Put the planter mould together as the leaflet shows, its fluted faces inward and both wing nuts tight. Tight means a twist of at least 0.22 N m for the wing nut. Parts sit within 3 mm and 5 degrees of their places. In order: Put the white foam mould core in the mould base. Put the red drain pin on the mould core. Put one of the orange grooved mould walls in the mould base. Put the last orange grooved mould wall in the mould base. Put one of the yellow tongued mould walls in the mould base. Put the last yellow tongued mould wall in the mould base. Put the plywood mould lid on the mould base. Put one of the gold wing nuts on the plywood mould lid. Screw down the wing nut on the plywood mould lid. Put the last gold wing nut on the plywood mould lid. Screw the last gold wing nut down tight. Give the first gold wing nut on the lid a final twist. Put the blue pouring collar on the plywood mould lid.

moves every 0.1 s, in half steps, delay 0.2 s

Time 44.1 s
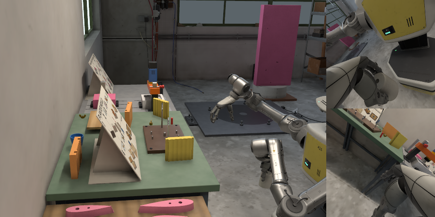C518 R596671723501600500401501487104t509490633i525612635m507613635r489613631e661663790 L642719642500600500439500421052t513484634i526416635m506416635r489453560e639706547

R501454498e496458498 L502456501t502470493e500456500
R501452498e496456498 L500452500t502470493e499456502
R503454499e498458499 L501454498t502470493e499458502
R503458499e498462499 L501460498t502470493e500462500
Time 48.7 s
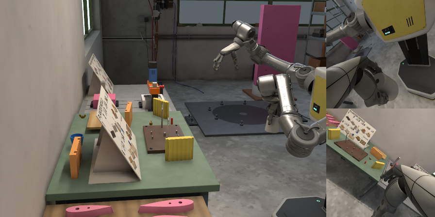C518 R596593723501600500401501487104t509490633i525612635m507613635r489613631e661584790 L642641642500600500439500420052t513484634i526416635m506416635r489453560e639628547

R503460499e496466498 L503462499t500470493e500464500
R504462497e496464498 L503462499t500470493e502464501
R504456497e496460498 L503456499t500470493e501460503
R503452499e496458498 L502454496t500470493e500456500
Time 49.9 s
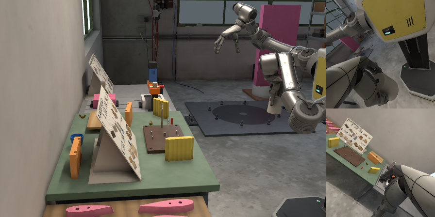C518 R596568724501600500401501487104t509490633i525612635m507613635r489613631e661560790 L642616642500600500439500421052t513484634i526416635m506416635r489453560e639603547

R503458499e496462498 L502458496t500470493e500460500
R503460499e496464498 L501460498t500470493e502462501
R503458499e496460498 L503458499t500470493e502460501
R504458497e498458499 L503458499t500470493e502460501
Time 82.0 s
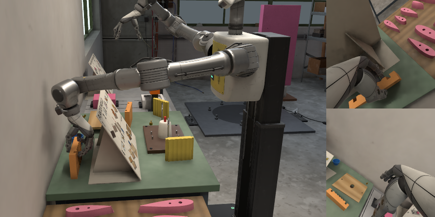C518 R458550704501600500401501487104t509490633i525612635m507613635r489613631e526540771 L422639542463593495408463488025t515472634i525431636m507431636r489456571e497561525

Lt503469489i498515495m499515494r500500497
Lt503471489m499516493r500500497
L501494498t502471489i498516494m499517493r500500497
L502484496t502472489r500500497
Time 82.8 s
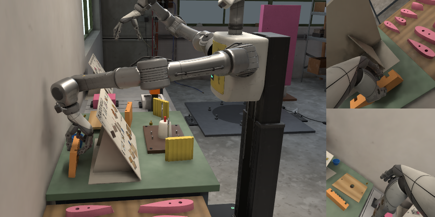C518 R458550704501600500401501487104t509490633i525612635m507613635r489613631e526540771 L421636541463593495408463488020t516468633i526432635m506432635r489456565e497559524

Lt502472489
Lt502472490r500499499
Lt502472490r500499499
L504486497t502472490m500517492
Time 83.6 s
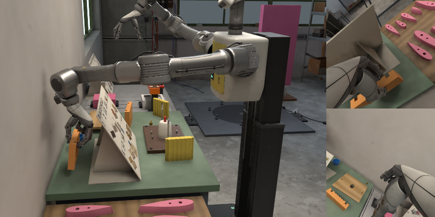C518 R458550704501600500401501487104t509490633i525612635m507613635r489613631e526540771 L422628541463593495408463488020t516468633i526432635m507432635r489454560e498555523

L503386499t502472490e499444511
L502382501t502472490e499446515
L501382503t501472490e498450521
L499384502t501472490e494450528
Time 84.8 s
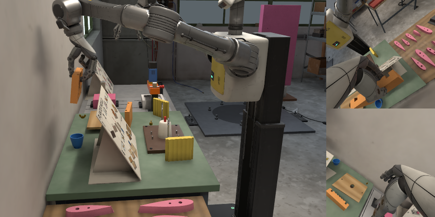C518 R458550704501600500401501487104t509490633i525612635m507613635r489613631e526541771 L429565549463593496408463488020t516468633i525432635m507432635r489454560e505518526

L584498581506500494500t501472490e516482491
L586502580t501472490e513484493
L587504579504502493500t501472490e510484498
L588502577504502493500t501472490e507484504
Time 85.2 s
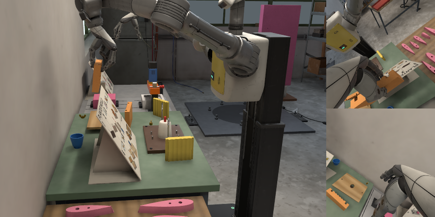C518 R458550704501600500401501487104t509490633i525612635m507613635r489613631e525541771 L445561566465594496407465488020t516468633i525432635m507432635r489454560e511510523

L587500579t501472490m498517491e503484511
L586498580503500495500t501472490e498492512
L585500582504502493500t501472490
L583504583t501472490
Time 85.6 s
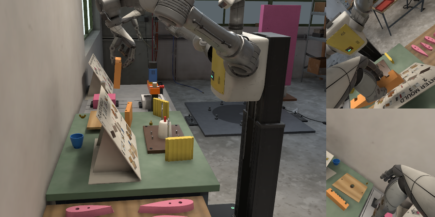C518 R458550704501600500401501487104t509490633i525612635m507613635r489613631e525541771 L460561580468595497406468489020t516468633i525432635m507433635r489454560e513505523

L583512583506502494500t500472490
L581526577t500472490e485492533
L578544571503500495500t500472490e482498533
L564568559503500495500t500472490e474512531
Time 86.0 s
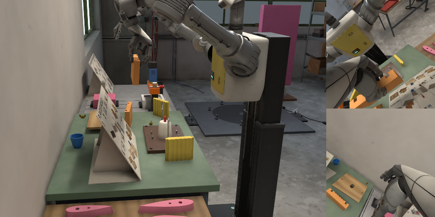C518 R458550704501600500401501487104t509490633i525612635m507613635r489613631e525541771 L479562599471596499405471489020t516468633i525432635m506433635r489454560e512503527

L547592543t500472490e465534522
L530608525t500472490e463548514
L518616509504500497500t500472490e464556508
L511618501t499472490e465560506
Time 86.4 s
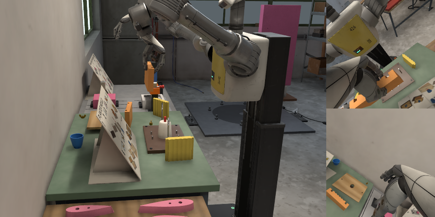C518 R459550705501600500401501487104t509490633i525612635m507613635r489613631e525541771 L491575611473596499404473489019t516468633i525432635m506433635r489454560e508504534

L507616499t499472490e466562504
L506614497t499472490e468566505
L505612496t499472490e471566507
L505606496t499472490e474564506
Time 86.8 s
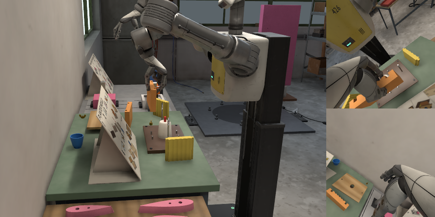C518 R458550704501600500401501487104t509490633i525612635m507613635r489613631e525540771 L493599613474597499404474489019t516468633i525433635m506433635r489454560e501515536

L503594499t499472490e476560510
L504576500t499472490e481552510
L504558500t498472490e485542510
L503536499t498472490
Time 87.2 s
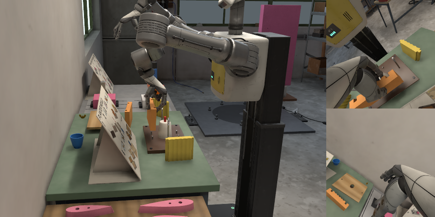C518 R458550704501600500401501487104t509490633i525612635m507613635r489613631e525541771 L493620612475597500404475489019t516468633i525433635m506433635r489454560e496527538

L503516499t498472490
Lt498472490
L503498499t498472490
Lt498472490
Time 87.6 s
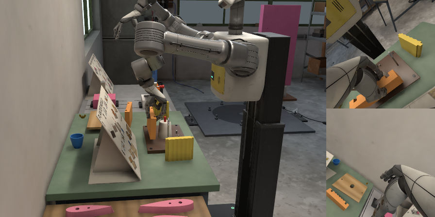C518 R458550704501600500401501487104t509490633i525612635m507613635r489613631e525540771 L493628613474597500404474489019t516468633i525433635m506433635r489454560e494533539

L501500498501502498500t498472490
L502506501501502494500t497472490
L504508502501502494500t497472490
Lt497472490
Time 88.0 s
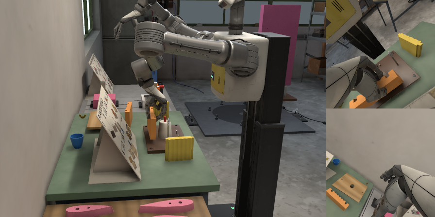C518 R458550704501600500401501487104t509490633i525612635m507613635r489613631e525541771 L493629613475597500404475489019t516468633i525433635m506433635r489454560e494533539

Lt497472490
L503498499500500500500t497472490
Lt497472490
L501498498498500499500t497472490i499514495
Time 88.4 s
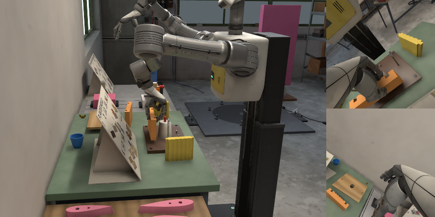C518 R458550704501600500401501487104t509490633i525612635m507613635r489613631e525541771 L494630613477597501403478490019t515468633i525433635m506433635r489454560e493535539

L502500496t496472490
L502504496498500499500t496472490
L504510497t496472490
L503510499t496472490
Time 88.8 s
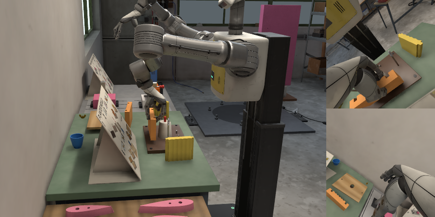C518 R458550704501600500401501487104t509490633i525612635m507613635r489613631e525541771 L493630613478598500403478490019t515469633i526433635m506433635r489454560e493535540

Lt496472490
Lt496472490
Lt496472490
Lt496472490
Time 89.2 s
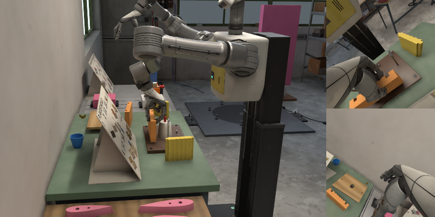C518 R458550704501600500401501487104t509490633i525612635m507613635r489613631e525541771 L493632613478598499403478490019t515469633i526433635m506433635r489454560e492536540

L501502498t496472490
L501508498t496472489
L504512497t495472489
L504514497t495472489
L504510497t495472490
Lt495472490
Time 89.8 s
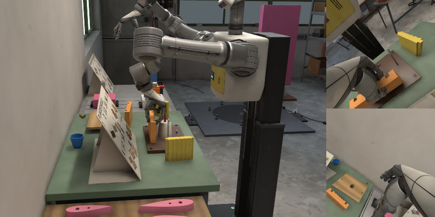C518 R458550704501600500401501487104t509490633i525612635m507613635r489613631e525541771 L493633613478598500403478490019t515469633i526433635m506433635r489454560e492538540

Lt495472489m500516492
Lt495472489
Lt495472489
Lt497485496i499506498m500508497
Lt500500501i500499500m499500500
Lt500501500m499499500
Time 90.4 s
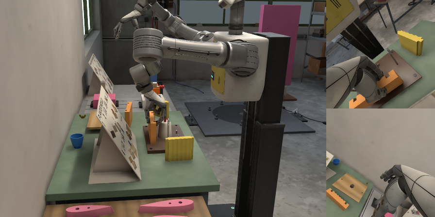C518 R458550704501600500401501487104t509490633i525612635m507613635r489613631e525541771 L494635613478598500403478490020t515470633i526433635m507434634r489454560e492538540

Li500499500
Lt500500499i500499500m500499500
Li500499500m500499500
Lt499504500i500494500m500494500r500500501
Lt499505500i500493500m501492500r500502505
Lt499503501m501494501r500503507
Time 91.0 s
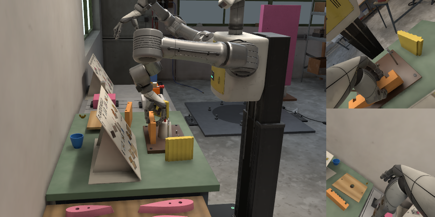C518 R458550704501600500401501487104t509490633i525612635m507613635r489613631e525541771 L494635613478598500403478490024t515472633i526431635m506432634r489454560e492539540

Lt500500501r500503507
Li500499501r500501506
hold
hold
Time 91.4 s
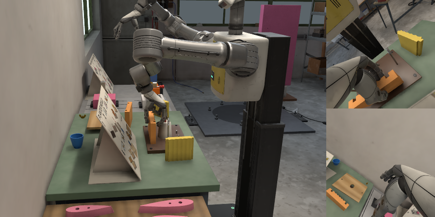C518 R458550704501600500401501487104t509490633i525612635m507613635r489613631e525541771 L494635613478598500403478490035t514476634i526425635m507424635r489457567e492539540

Lr500500501
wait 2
Rr500491501
Rr499460495
Ri501500500r500434467
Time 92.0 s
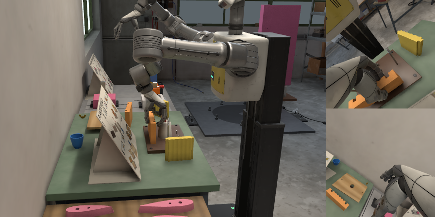C518 R458550704501600500401501487104t509490633i525612635m507613635r489613631e525541771 L494635613478598500403478490035t514475634i526424636m507424635r489457571e492539540

Rr500446446
Rr502475453
Rr501497474
hold
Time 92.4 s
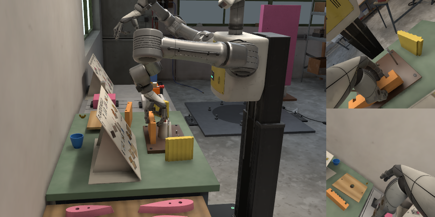C518 R458550704501600500401501487104t509490633i526612635m507613635r488547599e525541771 L494635613478598500403478490035t514475634i526424636m507424635r489457571e492539540

Rr500500495
R503504495500508500500t501505501i500496501m500497500r500500498 L503486499
R504516488500524500500t501509501i500493501m500493500 L503462499e505474498
R507526483500536500500t502511500i500490500m500490500 L503436490e513456489
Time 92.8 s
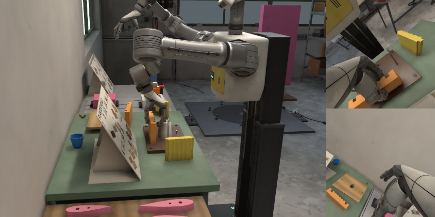C518 R458550704501600500401501488104t509490633i526612635m507613635r489543572e525541771 L494635613478598500403478490035t514475634i526424636m507424635r489457571e492539540

R505530482502540501500t502510500i500490500m500489500 L505420478501500498500e521450473
R505530482502540501500t502509500i500491499m500490500e469498481 L508428452501500494500e528460452
R503530481500538500500t502509500i500491500m500490500e474486481 L510452422500500491500e537480431
R503530481500538500500t502510500i500490500m500489500e476476481 L512474397499500488500e543492419
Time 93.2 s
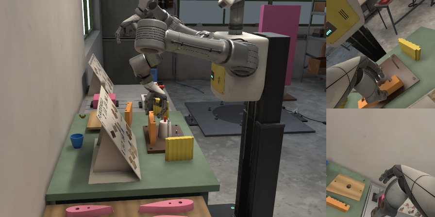C518 R459556702501600500401501512080t511504634i526599636m506600635r489543571e522540769 L494622610479598500403479490035t514475634i526424636m507424635r489457571e495531537

R503530481500540500500t502511500i500490500m500489500e474472477 L514482389499500486500e549498417
R503532481502540501500t501504500i500494500m500493500e469474474 L512482388499500486500e551498421
R504532484502540501500t500507499i500497499m500496499r500500499e466476470 L511482390500500487500e556498426
R504530484500540500500t500499500i500499500m500499500r501500500e465476468 L510480392499498488500e557496431
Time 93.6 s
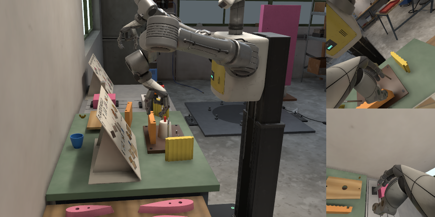C518 R459563698501600499408501540055t513516634i526586636m506587635r489543571e517536765 L496616590487599501401487490035t514475634i526424636m507424635r489457571e504527521

R504530484500540500500t500501500i500496500m500497500r500500501e464476465 L512482393498500487500e555500439
R503530481501538498500t500504500i500497500r499500500e462476461 L513484400498500487500e551500448
R502530483501538498500t501518497i499492499m500492498r500500497e463476462 L510488410498500487500e545500458
R501528485500540500500t500501500i500499500m500499500r500500499e465478463 L505490435
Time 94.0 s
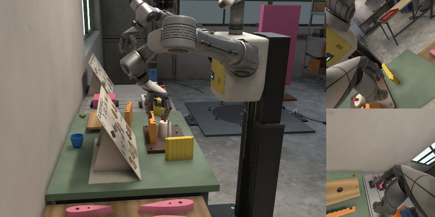C518 R459569695500600499421501561051t513517634i526584635m506584635r490543571e511531760 L498613571494600501401494490035t514475634i526424636m507424635r489457571e516526506

R504530488500540500500r500500501e467476460 L504494468
R505530487500540500500r500500502e467478460
R505530487500540500500e469476456 L502500501498500499500
R503530486500538500500e470476454 L502500501
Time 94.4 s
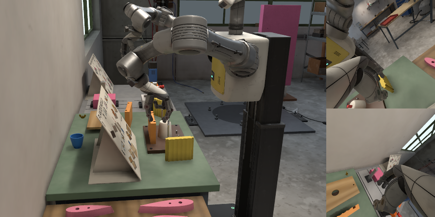C518 R459576692500600499444501583044t514521634i526581635m506581635r489543571e504526752 L499611558499600501401499490035t514475634i526424636m507424635r489457571e524525499

R501530485500538500500e471476453
R501530485501540498500e471478453
R502530483501540498500e472478451
R502530483500538500500e474480452
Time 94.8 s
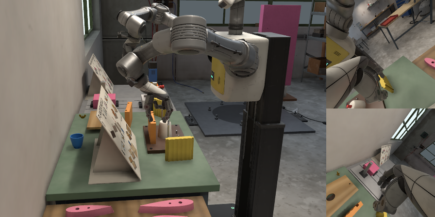C518 R459583689500600499469501595046t514520634i526581635m506582635r489543571e499521744 L499611558499600500401500490035t514475634i526424636m507424635r489457571e524525500

R504530484500538500500e477480454
R503532486500540500500e479482455
R503532486500540500500e480482453
R503530486500540500500e482484454
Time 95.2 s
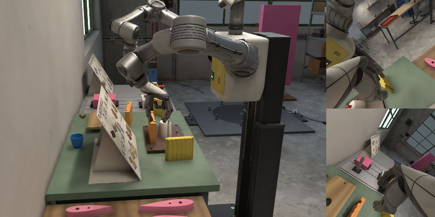C518 R459590685500600500497500600046t514520634i526581635m506582635r489543571e494516735 L499611558500600500401500490035t514475634i526424636m507424635r489457571e524525500

R502528483500540500500e481494460
R504528484500538500500
R505530487498538499500
R505532487498540499500
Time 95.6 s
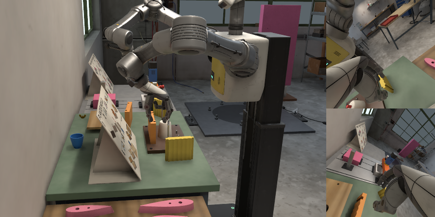C518 R459596682500600500525500597046t514520634i526581635m506582635r489543571e490513726 L499611558499600500401500490035t514475634i526424636m507424635r489457571e524526500

R503532486499540502500
R503530486499538502500
R502530488498538499500
R502530488498540499500
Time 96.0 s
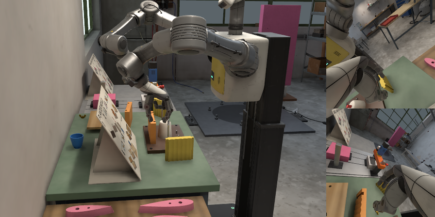C518 R459603679499600500551500586046t514520634i526581635m506582635r489543571e486518722 L499611558499600500401500490035t514475634i526424636m507424635r489457571e524525500

R502530488500540500500
R503530486500540500500
R503530486499538502500
R503530486499538502500
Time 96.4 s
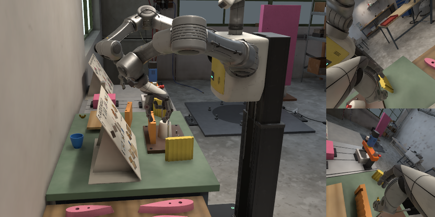C518 R459608677500600500571500571046t514520634i526581635m506582635r489543571e483525721 L499611558499600500401499490035t514475634i526424636m507424635r489457571e524525499

R503530486497540501500e491524495
R503532486498540499500e492526498
R502530488500540500500
R502530488500540500500
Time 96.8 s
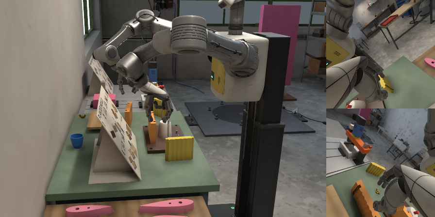C518 R459616673500600500589500545046t514520634i526581635m506582635r489543571e481530721 L499611558499600500401499490035t514475634i526424636m507424635r489457571e524525499

R500532487499538502500e495540509
R503532486497538501500e496544512
R503532486497540501500
R503524490499532502500
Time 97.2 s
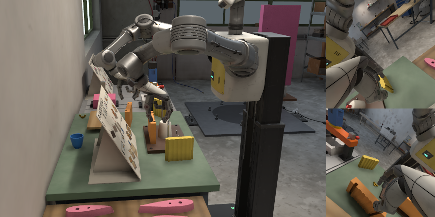C518 R459623670499600501598500518046t514520634i526581635m506582635r489543571e480536722 L499611558499600500401500490035t514475634i526424636m507424635r489457571e524525499

R503512495
hold
hold
hold
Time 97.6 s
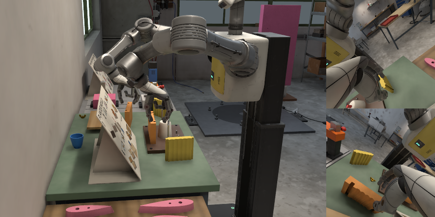C518 R459627668499600500600501501046t514520634i526581635m506582635r489543571e480541724 L499611558499600500401500490035t514475634i526424636m507424635r489457571e524525499

hold
hold
R504496502
L501498503
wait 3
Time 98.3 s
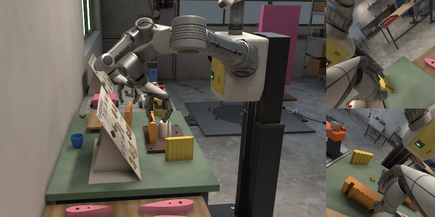C518 R459627668499600500600501501046t514520634i526581635m506582635r489543571e481541724 L499611558500600500401500490035t514475634i526424636m507424635r489457571e523525500

R501518503
R498536504
R500550504
R501548503
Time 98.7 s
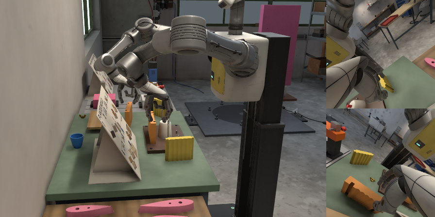C518 R459628668499600500600501501046t514520634i526581635m506582635r489543571e480541724 L499611558499600500401500490035t514475634i526424636m507424635r489457571e523525500

R504542502
R503528499 L504498500
R504514500
hold
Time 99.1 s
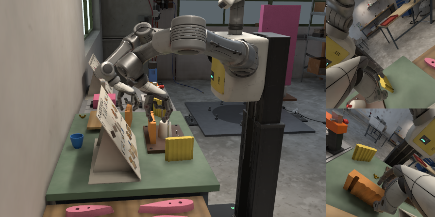C518 R459638669499600500600501501046t514520634i526581635m506582635r489543571e479548723 L499611558500600500401500490035t514475634i526424636m507424635r489457571e523525500

hold
hold
Rt500502500i500499500m500499500
Rt501505500i500495500m500496500
hold
